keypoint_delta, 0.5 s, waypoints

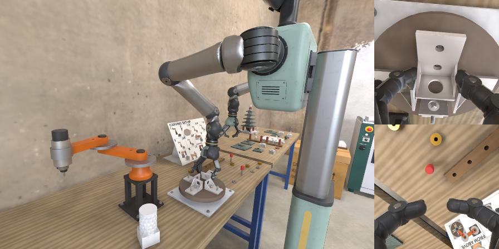R 316 316 1200, 0 100 0, -98 0 -20, 22, tips 0 -21 129, 23 101 130, 0 19 131, -23 102 129. L 117 411 824, -8 99 -9, 77 0 -64, 41, tips 0 30 144, 23 -82 144, 0 -29 146, -23 -78 145. Base. Camera 496, 1 19 98, 100 -4 0

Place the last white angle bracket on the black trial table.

R501500502503501499494499497t500500500i500502499m500501500r500499500 L501513501488499509510499491t500474491i500500500m500538484r500500500 B500500500
